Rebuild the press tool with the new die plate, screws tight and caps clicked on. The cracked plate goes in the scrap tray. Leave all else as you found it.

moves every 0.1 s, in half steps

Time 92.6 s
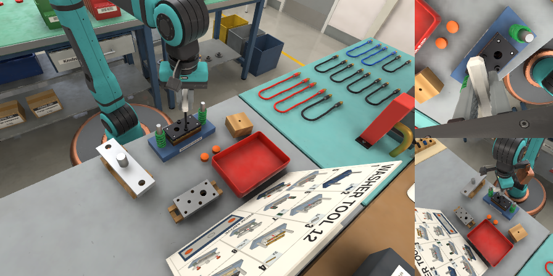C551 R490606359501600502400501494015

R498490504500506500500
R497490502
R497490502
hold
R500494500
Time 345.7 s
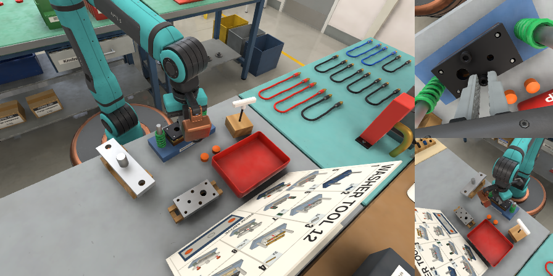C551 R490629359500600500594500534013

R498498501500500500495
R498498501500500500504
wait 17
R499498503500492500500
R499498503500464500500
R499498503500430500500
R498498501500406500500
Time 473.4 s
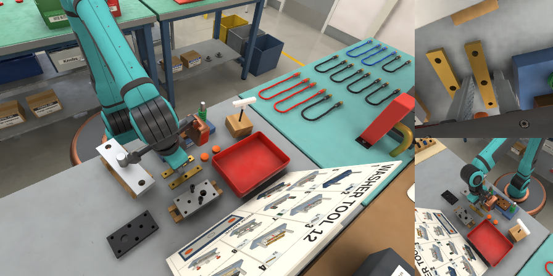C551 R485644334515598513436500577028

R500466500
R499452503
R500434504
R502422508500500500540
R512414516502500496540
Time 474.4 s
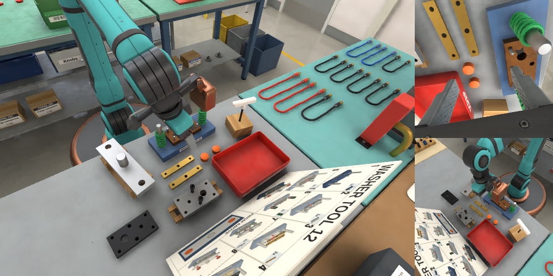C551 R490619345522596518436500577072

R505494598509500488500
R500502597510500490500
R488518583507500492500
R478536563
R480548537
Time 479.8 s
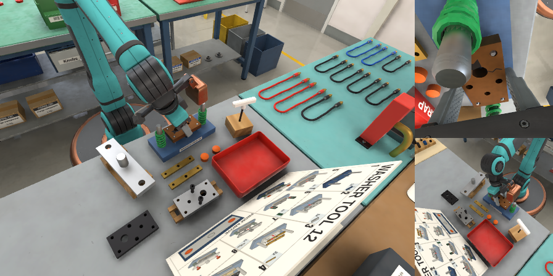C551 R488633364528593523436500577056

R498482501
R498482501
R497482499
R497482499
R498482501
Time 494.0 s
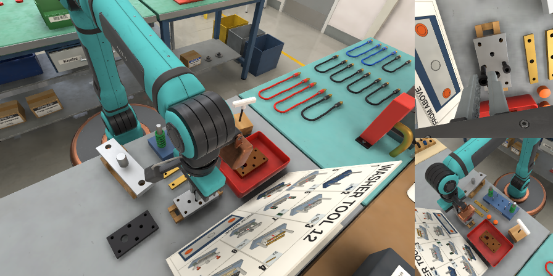C551 R499620301501600500439500579012

R422496457
R419500454500498500500
R418502453498496501500
R419502454
R420500456498496501500
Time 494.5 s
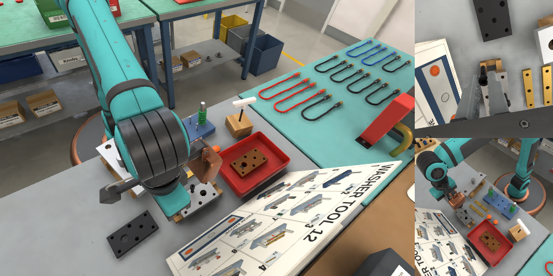C551 R483620292501600500438500578012

R420500456
R421502455501496502500
R430510462
R443522468
R464536481
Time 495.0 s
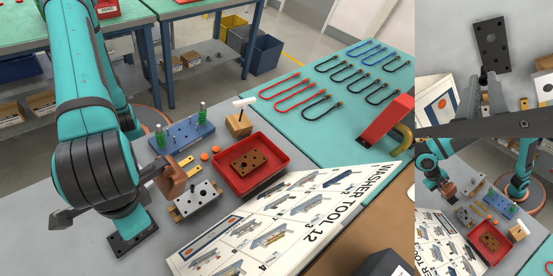C551 R469621284501600501436500577012

R481542490
R495540499
R499530503
hold
hold
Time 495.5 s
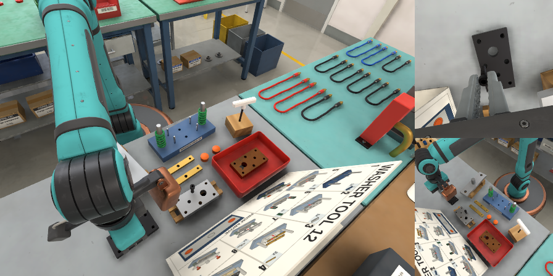C551 R466630281500600501436500577012

R499500503
hold
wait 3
R501500506
R502502508
R500504509
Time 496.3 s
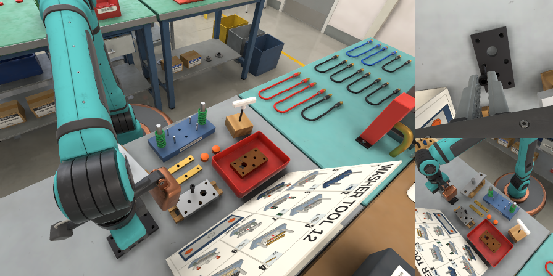C551 R466630282500600501436499577012

R501504506
R499506503
R499506503
R499506503
R499506503
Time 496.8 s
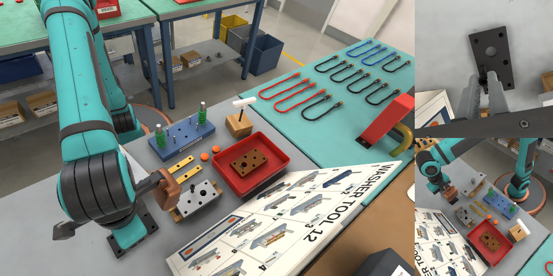C551 R466632283500600501436499577012

R501506502
R501506502
R499506503
R499506503
R498506501
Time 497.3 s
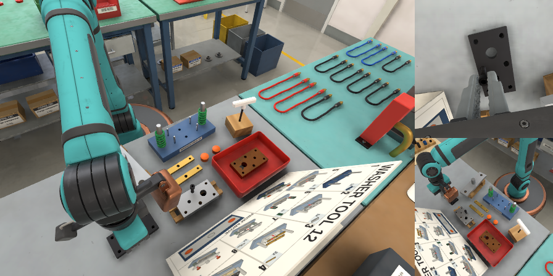C551 R466634283500600501436500577012

R498506501
R498506501
R499506503
R501506502
R499498503
hold
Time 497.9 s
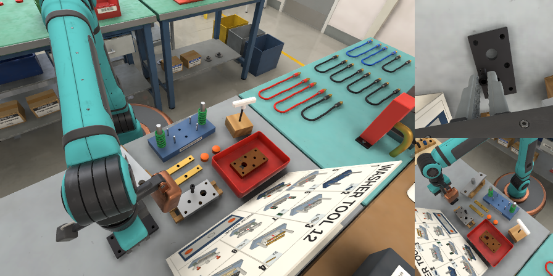C551 R466635283500600500436500577012

hold
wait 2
R501498502
R501498502500500500514
hold
hold
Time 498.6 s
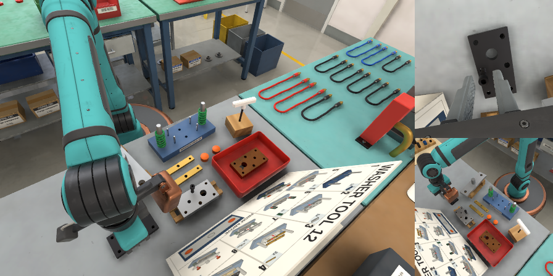C551 R466635283500600501436499577026

hold
hold
hold
hold
R499496503
R499490503
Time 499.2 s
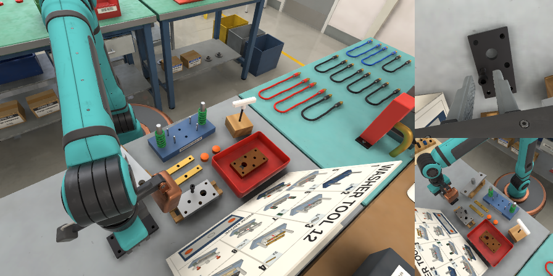C551 R466635283500600501436499577026

R499480503
R501464502
R501450502
R502438503
R506434506499506498500
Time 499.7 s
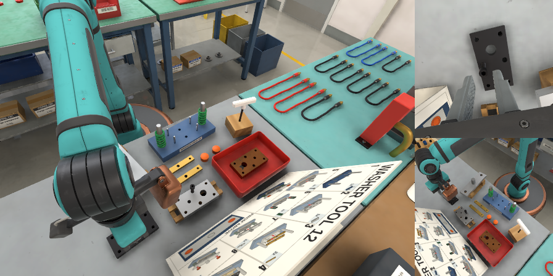C551 R466628283500600501436500577026

R512448514500518500500
R521464520500532500500
R527482526500540500500
R530490529500544500500
R530494529500544500500
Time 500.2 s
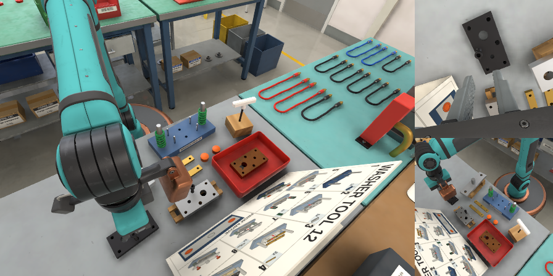C551 R470621286500600500453500588026

R531496531500544500500
R529496532500544500500
R530496533499546498500
R530496533499546498500
R531496531499546498500
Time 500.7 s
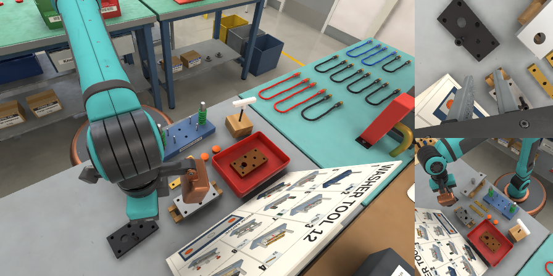C551 R477621293501600500484500599026

R530496529500544500500
R533496530500544500500
R533496530500544500500
R533496530500544500500
R531496531500544500500
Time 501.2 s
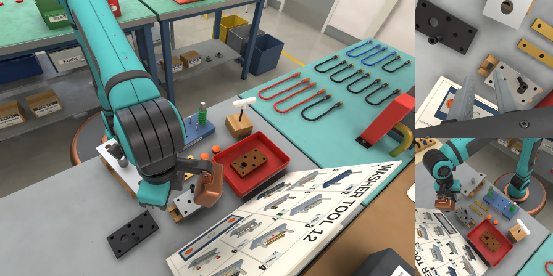C551 R484620298500600500516500599026

R529496530500544500500
R529496532499544498500
R529496532499544498500
R531496531499546498500
R531496531500546500500
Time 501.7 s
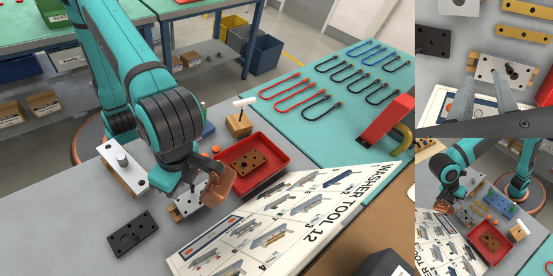C551 R490620304500600499547500588026

R530496529500546500500
R529496530502544499500
R528498528502542499500
R524504526500538500500
R517518518500526500500
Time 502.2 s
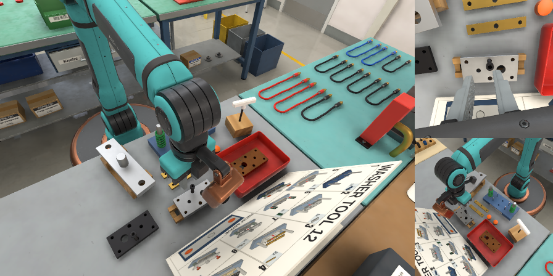C551 R496620310500600500572500569026

R510530510
R503534505
R499530503
hold
R498506501
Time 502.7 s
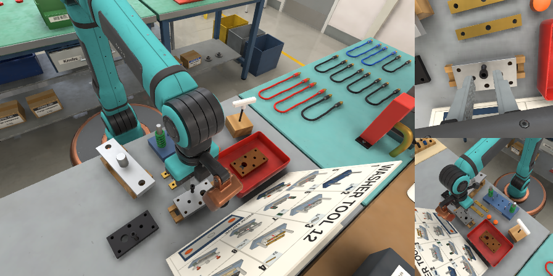C551 R498626311500600500576500565026

hold
hold
hold
R498498501500502500496
R498500501
R498504501
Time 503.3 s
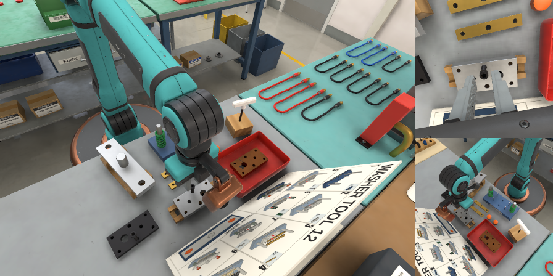C551 R498626311500600500577500564022

R499508503
R499510503
R499512503
R498512501
R498514501
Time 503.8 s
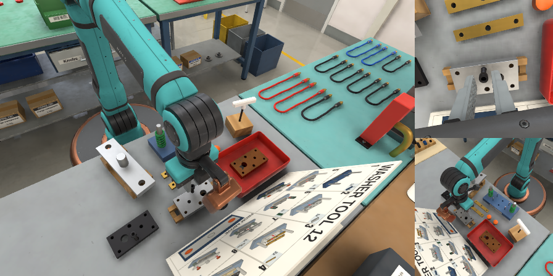C551 R498629311500600500577500564022

R500512500
R500510500
hold
hold
hold
